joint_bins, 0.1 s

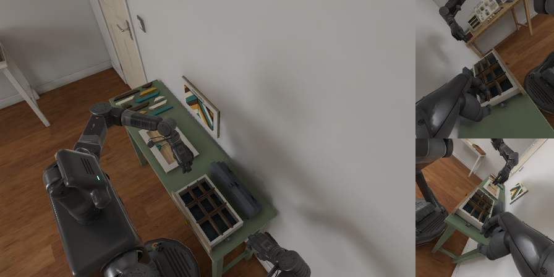R joints 68 71 -75 95 124 -71 -75, 400 -299 175, 0 10 -99, -1 99 10, 19, tips 15 30 124, 24 64 125, 6 64 126, -10 40 65, -21 39 59. L joints 65 63 -73 115 102 -59 -43, 367 179 161, 0 -3 -100, -9 100 -3, 19, tips 15 -30 124, 24 -64 126, 6 -64 125, -10 -40 66, -22 -39 59. Torso joints 367. Base. Camera 123 -425 1185, 34 52 -78, 83 -56 -2

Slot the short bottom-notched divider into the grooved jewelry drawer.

128 128 128 128 128 128 128 50 128 128 128 128 128 128 128 128 128 128 128 128 128 128 128 128 128 128 128 128 128 128 51 128 128 128 128 128 128 128 128 128 128 128 128 128 128 128 128 128 128 128
